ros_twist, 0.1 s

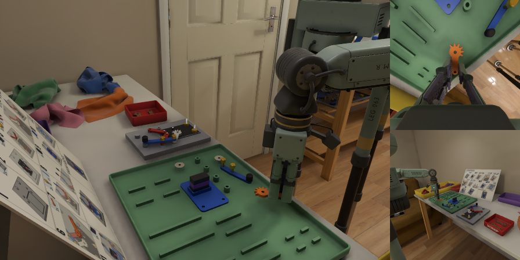R 628 84 52, 0 0 -100, -92 -40 -1, 13. Camera 1118 265 436, -68 -57 -45, -64 76 1

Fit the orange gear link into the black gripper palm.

twist: {linear: {x: -0.043, y: -0.217, z: 0.068}, angular: {x: 0.02, y: 0.06, z: -1.66}}
gripper: {position: 0.008}
